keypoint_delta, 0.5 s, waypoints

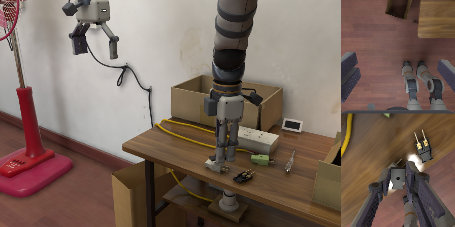R 122 357 659, 0 100 1, 23 1 -97, 24. L -203 168 857, 0 100 0, 82 0 -58, 120. Camera 910, 0 37 93, 100 0 0

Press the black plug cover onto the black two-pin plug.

R545512461496500472501500526 L500500500500500500500500500
